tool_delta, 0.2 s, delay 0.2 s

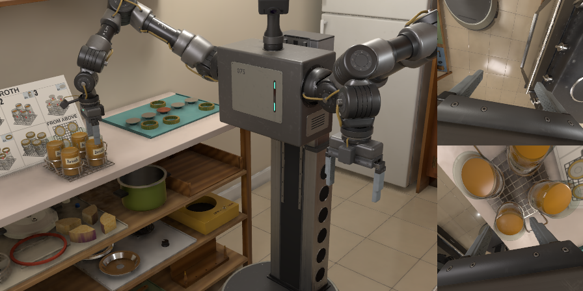R -468 690 1728, -1 100 -1, -46 0 89, 80. L 287 573 1069, 0 100 0, 70 0 -71, 110. Base. Camera 801, -1 39 92, 100 4 0

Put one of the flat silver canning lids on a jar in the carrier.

R462548471500499502500 L500500500 B500500500
